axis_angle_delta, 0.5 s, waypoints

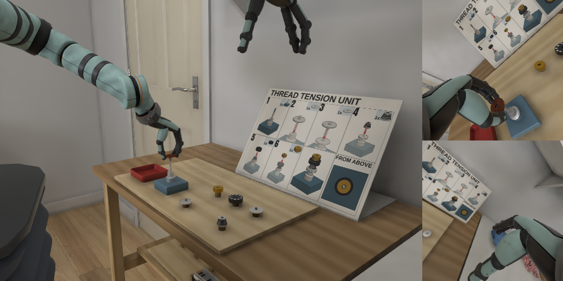R 510 38 382, 0 0 -100, 100 0 0, 81, tips 13 -10 103, 18 89 104, 3 89 105. L 428 415 112, 0 0 -100, -89 -45 0, 25, tips 13 -19 104, 20 -57 105, 5 -58 105. Base. Camera 234 -437 367, 33 91 -24, 94 -35 -1

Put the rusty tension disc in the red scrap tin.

right position: 0.0 0.0 0.0; rotation: 0.53 -0.84 0.08 0.1
left position: -2.3 6.8 1.3; rotation: -0.44 0.88 -0.16 0.1; gripper: 1.0; thumb: 0.1 -1.1 -0.3; index: -0.1 0.5 -0.1; middle: 0.0 0.5 -0.2
base: 0.0 0.0 0.0
